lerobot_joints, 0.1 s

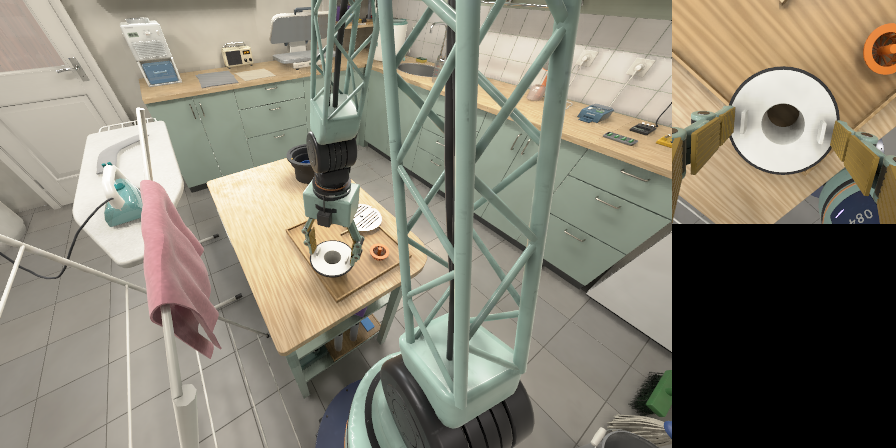R joints 10 20 145 0 15 42, 453 -71 97, 0 0 -100, -78 -62 0, 118. Torso joints 55. Camera 49 167 687, 60 -37 -71, -53 -85 0
{"j1.pos": 9.6, "j2.pos": 20.1, "j3.pos": 144.9, "j4.pos": 0.4, "j5.pos": 15.2, "j6.pos": 41.6, "grip.pos": 67, "t1.pos": 55.0}

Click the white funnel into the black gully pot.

{"j1.pos": 9.7, "j2.pos": 20.1, "j3.pos": 144.8, "j4.pos": 0.4, "j5.pos": 15.2, "j6.pos": 41.6, "grip.pos": 45, "t1.pos": 55.0}
